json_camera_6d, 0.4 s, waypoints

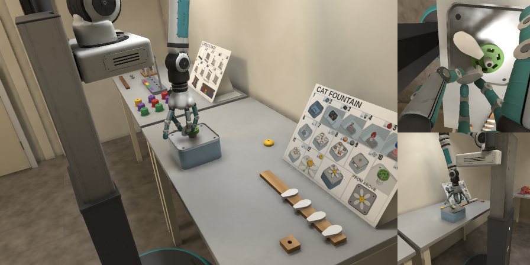R -58 -17 1236, 7 92 38, 89 12 -44, 29, tips 0 -13 148, 112 -36 130, 16 24 151, -14 22 149, -86 -28 147. Base. Camera 686, -14 -88 -45
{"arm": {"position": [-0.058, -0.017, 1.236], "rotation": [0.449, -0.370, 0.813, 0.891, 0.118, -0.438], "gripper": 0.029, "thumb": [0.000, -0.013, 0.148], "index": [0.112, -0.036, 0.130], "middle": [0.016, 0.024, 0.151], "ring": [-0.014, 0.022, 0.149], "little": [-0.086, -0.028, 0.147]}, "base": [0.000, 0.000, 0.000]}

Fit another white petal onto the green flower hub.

{"arm": {"position": [-0.047, -0.018, 1.231], "rotation": [0.220, -0.336, 0.916, 0.966, -0.059, -0.253], "gripper": 0.014, "thumb": [0.000, -0.005, 0.144], "index": [0.112, -0.036, 0.130], "middle": [0.012, 0.017, 0.148], "ring": [-0.011, 0.017, 0.147], "little": [-0.086, -0.028, 0.147]}, "base": [0.000, 0.000, 0.000]}
